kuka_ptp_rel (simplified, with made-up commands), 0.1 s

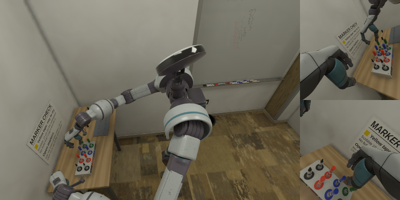R joints 57 23 -53 92 30 -75 37, 768 -2 993, 4 0 -100, 97 25 4, 35, tips 21 30 153, 34 85 155, 9 86 155. L joints 42 50 -28 95 78 -54 -25, 742 295 1048, 24 -19 -95, -69 66 -30, 40, tips 21 -28 153, 34 -88 154, 9 -88 154. Torso joints 567. Base. Camera 189 689 2056, -1 -72 -69, -100 6 -5

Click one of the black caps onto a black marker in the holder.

R: PTP_REL {A1 -0.57, A2 1.84, A3 1.00, A4 0.50, A5 0.90, A6 0.16, A7 -0.50}
R: GRIP(44.3)
R: SET_thumb({thumb_x 1.0, thumb_y 1.3, thumb_z 0.0})
L: GRIP(39.9)
